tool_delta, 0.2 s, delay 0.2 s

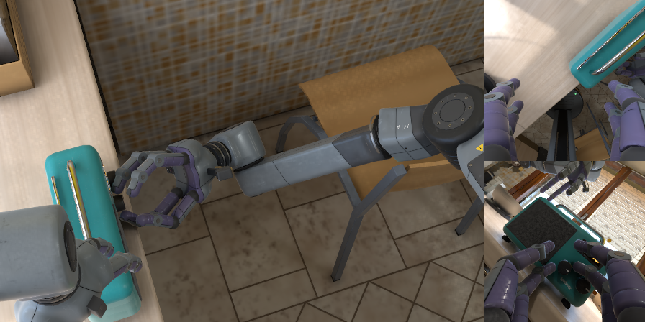R -142 994 401, -68 -38 -62, -23 -70 68, 33, tips 22 -26 176, 22 26 176, -22 25 176, -22 -25 176. L -170 836 180, 0 100 0, 44 0 90, 151, tips 22 88 176, 22 -88 176, -22 -88 176, -22 88 176. Camera 1961, 3 90 43, 100 -4 0

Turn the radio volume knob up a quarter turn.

R505500494500500500499t500500500i500500500m500501501r500500500 L500500500
